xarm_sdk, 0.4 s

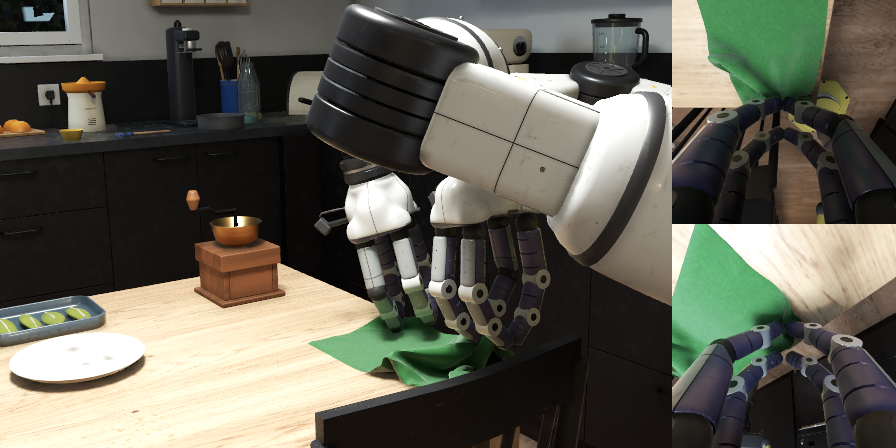R 738 -39 784, -26 -9 -96, 33 -94 0, 3, tips 29 -14 234, 29 15 235, -29 15 235, -29 -15 235. L 538 100 833, -12 6 -99, -45 -89 0, 0, tips 30 10 236, 29 -14 235, -29 -10 236, -29 10 236. Camera 131 1174 1232, 51 -83 -21, -85 -52 -2
right.set_servo_cartesian([737.7, -38.6, 783.8, -179.9, 16.1, 19.2])
right.set_gripper_position(14)
right.move_thumb(29.3, -13.5, 234.4)
right.move_index(29.5, 15.5, 234.8)
right.move_middle(-29.5, 14.8, 234.7)
right.move_ring(-29.5, -14.9, 234.8)
left.set_servo_cartesian([538.2, 100.4, 832.9, -179.9, 7.9, -26.8])
left.set_gripper_position(0)
left.move_thumb(29.5, 10.0, 235.8)
left.move_index(29.5, -14.5, 235.3)
left.move_middle(-29.5, -9.6, 236.3)
left.move_ring(-29.5, 9.8, 236.2)

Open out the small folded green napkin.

right.set_servo_cartesian([736.6, -35.6, 783.8, -179.9, 16.1, 19.2])
right.set_gripper_position(2)
right.move_thumb(29.3, -5.5, 234.9)
right.move_index(29.5, 7.2, 235.3)
right.move_middle(-29.5, 6.2, 234.9)
right.move_ring(-29.5, -6.1, 235.0)
left.set_servo_cartesian([538.1, 100.4, 832.9, -179.9, 7.9, -26.8])
left.set_gripper_position(2)
left.move_thumb(29.5, -4.1, 229.7)
left.move_index(29.5, 3.9, 227.3)
left.move_middle(-29.5, 10.7, 227.1)
left.move_ring(-29.5, -10.5, 227.0)
